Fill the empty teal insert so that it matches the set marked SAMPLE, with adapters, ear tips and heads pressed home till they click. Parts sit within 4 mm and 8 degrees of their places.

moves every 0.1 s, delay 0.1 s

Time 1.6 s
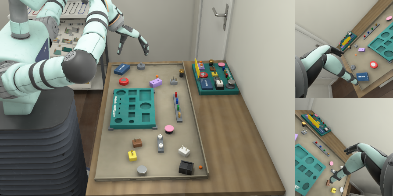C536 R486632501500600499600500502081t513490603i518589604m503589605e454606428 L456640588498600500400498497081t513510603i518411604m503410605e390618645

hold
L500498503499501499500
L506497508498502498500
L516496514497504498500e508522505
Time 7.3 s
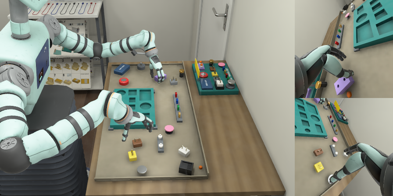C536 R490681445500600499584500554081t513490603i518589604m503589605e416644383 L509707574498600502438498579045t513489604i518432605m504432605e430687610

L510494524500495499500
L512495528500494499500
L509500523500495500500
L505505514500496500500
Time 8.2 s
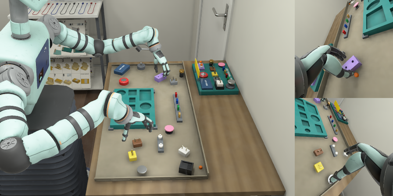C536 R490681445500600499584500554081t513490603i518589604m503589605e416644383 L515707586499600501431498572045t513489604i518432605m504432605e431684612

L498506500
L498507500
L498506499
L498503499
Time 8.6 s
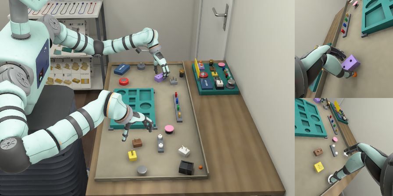C536 R490681445500600499584500554081t513490603i518589604m503589605e416644383 L514710586498600501431498572045t513489604i518432605m504432605e430685611

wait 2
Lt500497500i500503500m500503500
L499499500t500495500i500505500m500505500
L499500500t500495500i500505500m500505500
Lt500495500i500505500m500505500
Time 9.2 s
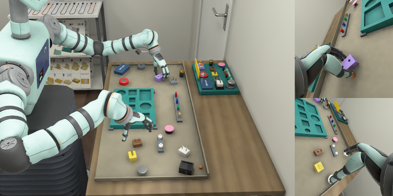C536 R490681445500600499584500554081t513490603i518589604m503589605e416644383 L514711586499600501431498572038t513486604i518436605m504435605e430686611

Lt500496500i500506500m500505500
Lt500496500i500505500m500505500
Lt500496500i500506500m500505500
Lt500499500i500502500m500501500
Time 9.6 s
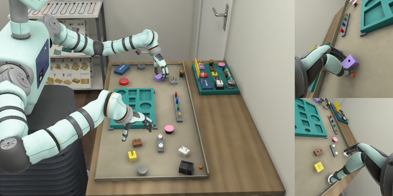C536 R490681445500600499584500554081t513490603i518589604m503589605e416644383 L514711586499600501431498572029t513483605i518442606m504441606e430686611

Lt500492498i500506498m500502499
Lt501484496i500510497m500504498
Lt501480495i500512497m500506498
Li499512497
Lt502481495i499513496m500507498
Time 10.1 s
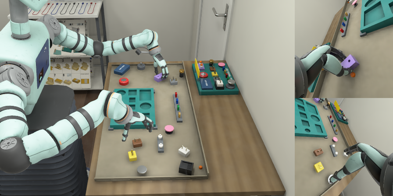C536 R490681445500600499584500554081t513490603i518589604m503589605e416644383 L514711586499600501431498572027t513481604i518442605m504441605e430686611

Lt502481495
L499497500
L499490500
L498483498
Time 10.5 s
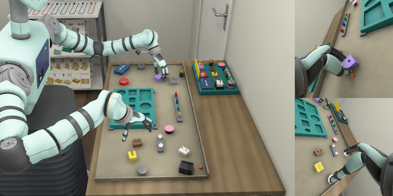C536 R490681445500600499584500554081t513490603i518589604m503589605e416644383 L514711586499600501431498572027t513482604i518443605m503442605e430685611

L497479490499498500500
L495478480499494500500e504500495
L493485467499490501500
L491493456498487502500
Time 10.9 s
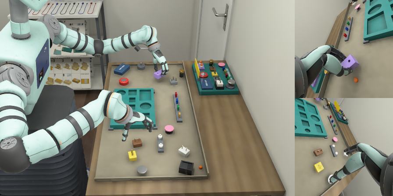C536 R490681445500600499584500554081t513490603i518589604m503589605e416644383 L513703579498600501426498568027t513482604i518443605m503442605e431685610

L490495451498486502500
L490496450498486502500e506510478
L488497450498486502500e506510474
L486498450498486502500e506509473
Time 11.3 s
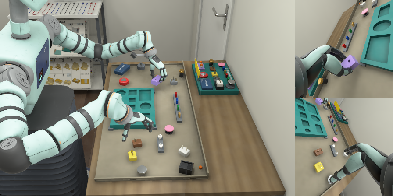C536 R490681445500600499584500554081t513490603i518589604m503589605e416644384 L509701557495600497414497551027t513482604i518443605m503442605e433690601

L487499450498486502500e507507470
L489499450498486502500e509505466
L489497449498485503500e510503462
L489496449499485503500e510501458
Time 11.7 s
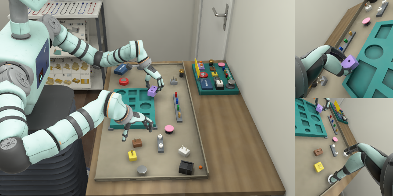C536 R490681445500600499584500554081t513490603i518589604m503589605e416644384 L504701535493600494405495531027t513482604i518443605m503442605e437692587

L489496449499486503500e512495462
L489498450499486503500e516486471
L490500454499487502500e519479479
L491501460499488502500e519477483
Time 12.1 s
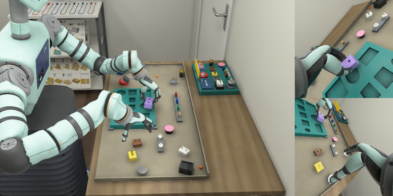C536 R490681444500600499584500554081t513490603i518589604m503589605e416644384 L500701512490599491401490509027t513482604i518443605m503442605e443687573

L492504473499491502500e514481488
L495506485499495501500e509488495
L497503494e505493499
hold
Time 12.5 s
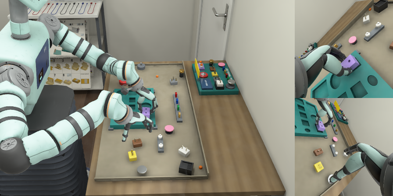C536 R490681445500600499584500554081t513490603i518589604m503589605e416644384 L498704501489599489401489498027t513482604i518443605m503442605e447681570

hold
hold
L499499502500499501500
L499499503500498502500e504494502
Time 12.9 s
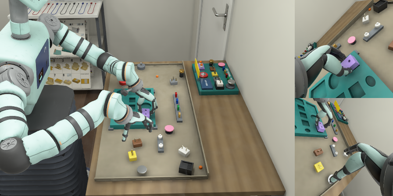C536 R490681445500600499584500554081t513490603i518589604m503589605e416644384 L498704501489599489401488498027t513482604i518443605m503442605e447681570

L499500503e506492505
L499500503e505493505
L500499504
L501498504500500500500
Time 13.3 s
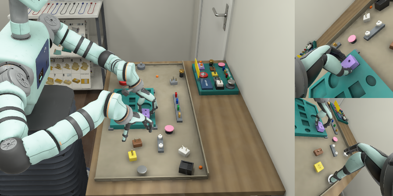C536 R490681445500600499584500554081t513490603i518589604m503589605e416644384 L498705502487599489401487496027t513482604i518443605m503442605e449679572

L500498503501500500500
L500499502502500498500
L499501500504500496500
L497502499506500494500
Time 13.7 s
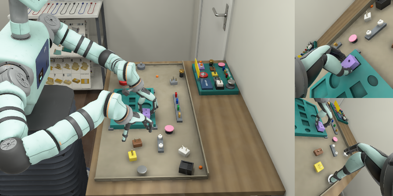C536 R490681444500600499584500554081t513490603i518589604m503589605e416644384 L498705502489599491401489496027t513482604i518443605m503442605e449679572

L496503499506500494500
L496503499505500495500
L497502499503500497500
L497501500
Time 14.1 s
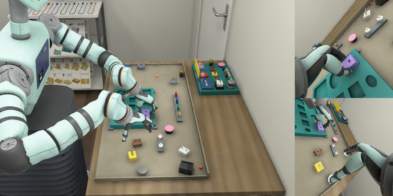C536 R490681445500600499584500554081t513490603i518589604m503589605e416644384 L498707502497600500400497496027t513482604i518443605m503442605e449679570

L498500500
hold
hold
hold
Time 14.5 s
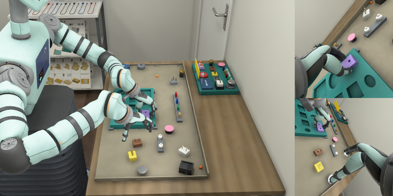C536 R490681445500600499584500554081t513490603i518589604m503589605e416644384 L497707501497600500400497496027t513482604i518443605m503442605e449679570

L498499501t501490498i500506499m500503499
L498500501t501500500i500501500m500501500
Lt500501500i500499500m500499500
Lt500502500i500499500m500499500
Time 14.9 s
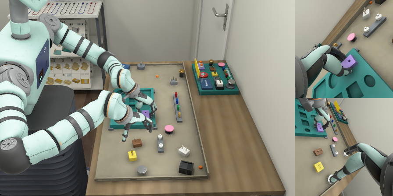C536 R490681445500600499584500554081t513490603i518589604m503589605e416644384 L497708501497600500400497496030t513483605i518441606m503441605e449680570

L499497501t500502500i500498500m500498500
L499495501t500503500i500498500m500497500
L501489500t500506500i500493500m500493500
L505483498500502499500t500501500i500497500m500497500
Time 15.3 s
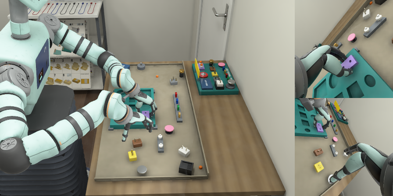C536 R490681445500600499584500554081t513490603i518589604m503589605e416644384 L498706501497600500400497496037t513486605i518438606m503437605e449679569

L514483490500505499500t500504500i500493500m500494500
L524486482500508498500t500505500i500493500m500494500
L532492476499511498500
L536497474499513497500
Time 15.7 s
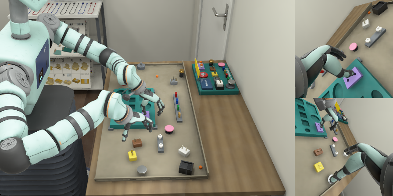C536 R490681445500600499584500554081t513490603i518589604m503589605e416644384 L508701494498600500400498507049t513491605i518430606m503430605e453671563

L533502476499512497500
L528506481499510497500
L517509489499507497500
L508511495
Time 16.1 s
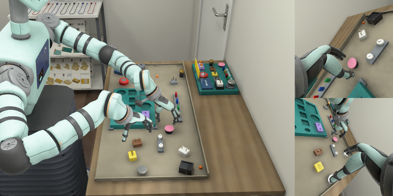C536 R490681444500600499584500554081t513490603i518589604m503589605e416644384 L520704485501600500402501522051t513492605i518429606m503429605e454664554

L502507499
hold
hold
L499506501499501500500
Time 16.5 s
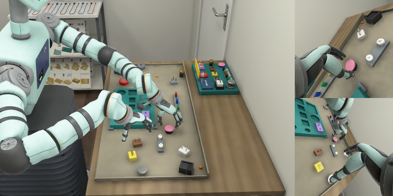C536 R490681445500600499584500554081t513490603i518589604m503589605e416644384 L521706484502600500403502522051t513492605i518429606m503429605e454664553

L500513500
L500509500
L499501501499500499500
hold
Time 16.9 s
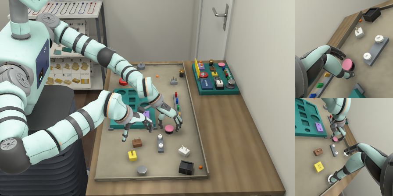C536 R490681445500600499584500554081t513490603i518589604m503589605e416644384 L521710484503600499403503523051t513492605i518429606m503429605e453666552

Lt500496500i500502500m500503500
Lt500494500i500504500m500505500
L499499501m500505500
Lt500495500i500504500m500505500
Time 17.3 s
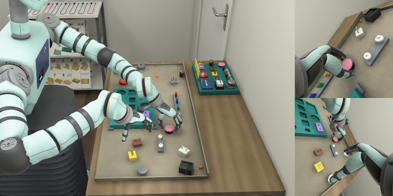C536 R490681445500600499584500554081t513490603i518589604m503589605e416644384 L521710484503600498403503523043t513488605i518432606m503433605e453666552

Lt500496500i500505500m500505500
Lt500496500i500505500m500505500
Lt500496500i500506500m500505500
Lt500499500i500506500m500503500
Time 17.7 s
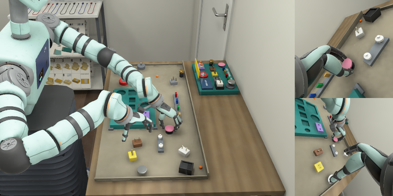C536 R490681445500600499584500554081t513490603i518589604m503589605e416644384 L521710484503600498403503523035t513485605i518437606m503438606e453666552

Li500502500m500501500
Lt500495499i500503499m500502499
Lt500489498i500505499m500503499
Lt501487498i499507499m500504499
L498497501i499507499
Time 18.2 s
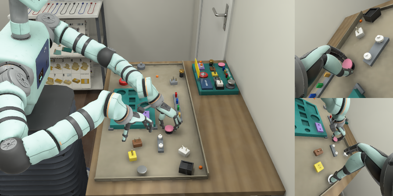C536 R490681445500600499584500554081t513490603i518589604m503589605e416644384 L521710484503600498403503523033t513484604i518439606m503439605e453666552

L498490501t501488498i499508498m500505499
L497482501
L490477503501500500500e505494507
L480476505501500499500e504498514
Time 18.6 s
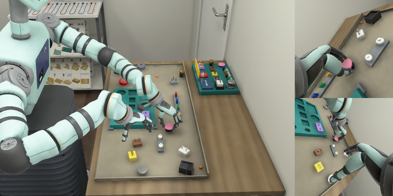C536 R490681445500600499584500554081t513490603i518589604m503589605e416644384 L520706484503600498403503523032t513483605i518439605m503439606e454664554

L467481509502500498500e501508520
L456487512
L450490512503500499500
L447491511504500498500
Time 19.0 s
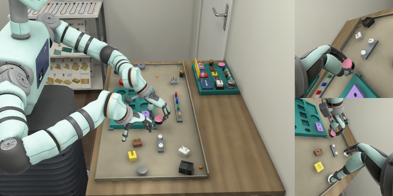C536 R490681445500600499584500554081t513490603i518589604m503589605e416644383 L505699488506600501403505523032t513483605i518439605m503440606e453671564

L447492511503500498500
L448493511503499499500e492516506
L449493511504499499500e499503505
L451496510504500499500e505492506
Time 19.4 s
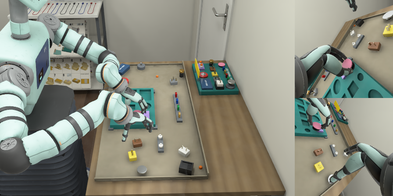C536 R490681445500600499584500554081t513490603i518589604m503589605e416644384 L482696492509599505403508523032t513483605i518439605m503440606e450677568

L461503509503500499500t499488498e502496504
L473511508e496506502
L484515505
L493515502
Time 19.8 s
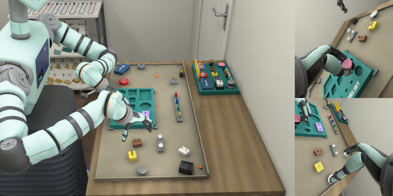C536 R490681445500600499584500554081t513490603i518589604m503589605e416644384 L468698496511599507403509524032t512484605i518440605m503440606e449678570

L498509501
hold
L499499501501500500500
hold
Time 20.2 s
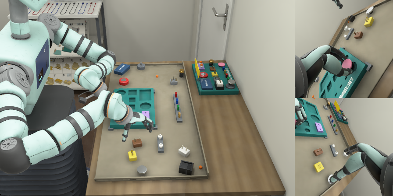C536 R490681445500600499584500554081t513490603i518589604m503589605e416644384 L467702496511599508403509524032t512484605i518440605m503440606e449679571

hold
L500502500
L501505500501499501500
L500505501
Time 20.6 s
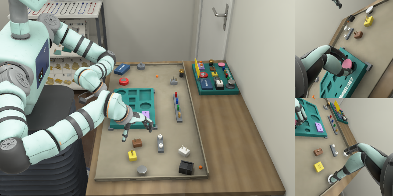C536 R490681445500600499584500554081t513490603i518589604m503589605e416644384 L468703496511599509403508523032t512484605i518440605m503440606e449679570

L499503501
L498500500
L497499499
Lt502488498i500507499
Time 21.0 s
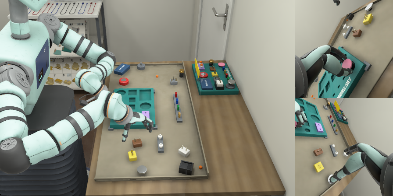C536 R490681445500600499584500554081t513490603i518589604m503589605e416644384 L468705495510599510403507523032t512484605i518440605m503440606e448680570

L499499501499500501500
L500500502496500504500
L501501503494500505500
L501502503495500505500
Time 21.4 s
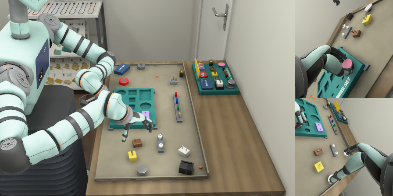C536 R490681445500600499584500554081t513490603i518589604m503589605e416644384 L468706495506600506403504523032t513484605i518439605m503440606e448680572

L501502503496501504500
L500502502497500502500
L499502502
hold
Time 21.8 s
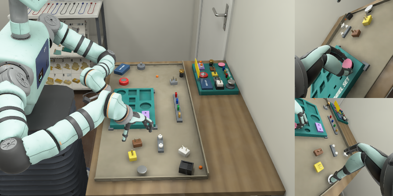C536 R490681445500600499584500554081t513490603i518589604m503589605e416644384 L468707496501600501403501523032t513484605i518439605m503440606e448681575

hold
R504500500500503500500 L500499501t500491498i499505499m501504499
R510502498500507500500t500502501i500498501m500497500 L500500501t500497500i500502500m500501500
R518506496499511500500t500508501i500492501m500492500 Lt500501500i500499500m500499500
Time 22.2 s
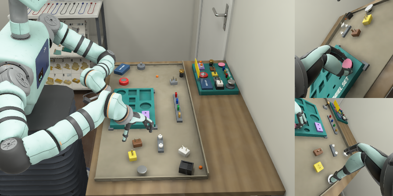C536 R492682444500600500586500551081t513490603i518589604m503589605e417645384 L468708496501600501403501522032t513484605i518439605m503440606e448681575

R525511494499514500500t500511501i500489501m500488500 L499499501t500501500m500498500
R529513493500517499500t500506500i500489500m500489500 L499498501t500501500i500498500m500498500
R530514493500518499500t500504500i500496500m500495500 L499496501t500502500i500497500m500497500
R530514494499518499500t500501500i500501500m500499500 L499490505500501500500t500505500i500494500m500494500
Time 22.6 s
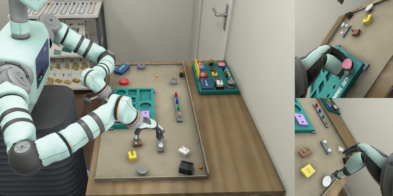C536 R503687441499600500595501531065t513499604i518576605m503577605e425651389 L468707496501600501403501522036t513486605i518437606m503437606e448681575

R529514494499518499500t500511501i500495501m500497500 L500484513t500507500i500493500m500492500
R528513493499518499500t500503500i500498500m500498500 L502483527500502500500t500505500e504491526
R529513493499518499500t500507500i500496500m500497500 L504485539500503501500t500502500m501497500
R529514493499518499500t501516499i500490500m500494500 L506488547500504501500
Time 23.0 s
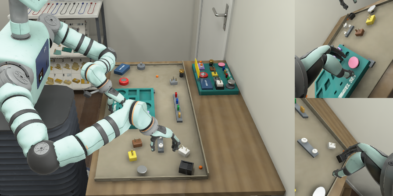C536 R517694438499600499600501504057t513505605i518574606m503575605e434657396 L469702504501600501403501525049t513492605i518431606m503430606e449677586

R528514492500518499500t500498500i500501500m500501500 L508489551500504500500
R526514493500517499500m500502500 L509488552500504500500
R524513494499515499500i500506499 L509487552501504501500
R518510495499511499500 L508488552501504501500
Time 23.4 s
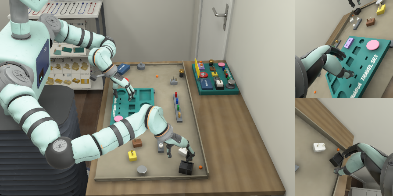C536 R529701435498600500598502478055t513506605i518574606m503574605e442661405 L473697526501600500405501531049t513492605i518430606m504430606e442672609

R511507497499508499500 L508490553500504501500
R505503499 L507490553500504500500
L506489551501504500500
L507488549501503500500
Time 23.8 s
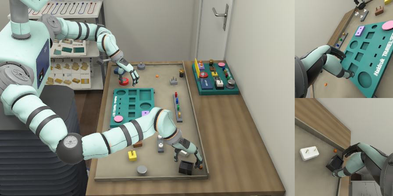C536 R534704434499600499595501469059t513504605i518575605m503575605e444662408 L477693549500600500407500537049t513492605i518430606m504430606e428664630

L508488549500503501500e466481529
R499499500 L508488550500504501500e465481526
L508488551500504500500e467478522
L507488552500504500500e468478518
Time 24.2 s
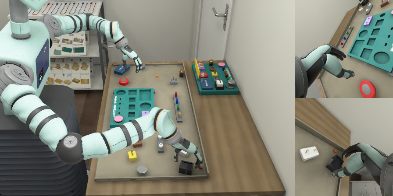C536 R534705434499600499595501469059t513504605i518575605m503575605e444663408 L480688572499600500410499543049t513492605i518430606m504430606e412654642

L507488551501504500500e473480513
L506489548501504500500e478483509
L505490544501503501500e484486506
L503493533501502500500e490492503
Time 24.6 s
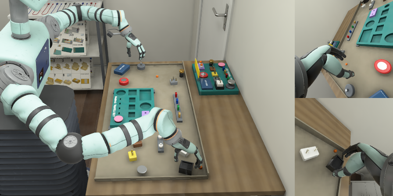C536 R534704434499600499595501469059t513504605i518575605m503575605e444663408 L483683594499600500412499548049t513492605i518430606m504430606e401646646

L502496522500502500500
L501498511
L499499503501500500500
hold
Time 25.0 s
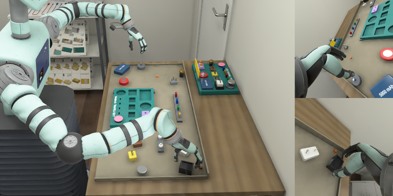C536 R534705434499600499595501469059t513504605i518575605m503575605e444663408 L484682602499600500413499550049t513492605i518430606m504430606e399645647

hold
L499498500
L499498500
hold
R499499499
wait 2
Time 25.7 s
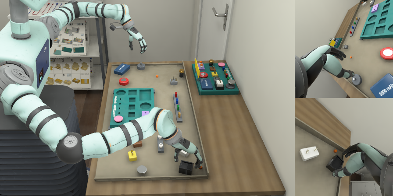C536 R534705434499600499595501469059t513504605i518575605m503575605e444663408 L484682602499600501413499550049t513492605i518430606m504430606e399645647

hold
R498502501
R498507502500501499500
R499510502
R499509501
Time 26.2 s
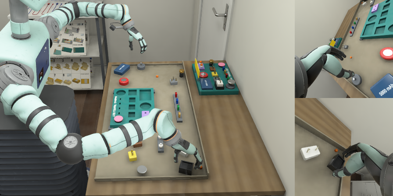C536 R534707434500600499595500468059t513504605i518575605m503575605e444664409 L484682602499600501413499550049t513492605i518430606m504430606e399645647

R499505499
R499501499
hold
Rt500501500i500496500m500497500
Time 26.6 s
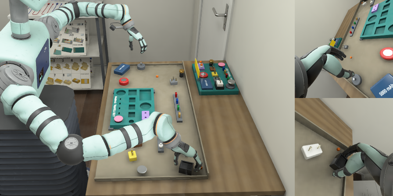C536 R534710434500600499595500468059t513504605i518575605m503575605e444665409 L484682602499600501413499550049t513492605i518430606m504430606e399645647

R499499500t500503500i500494500m500495500
Ri500494500m500495500
Rt500503500i500495500m500495500
Rt500503500i500495500m500495500
Rt500503500i500495500m500495500
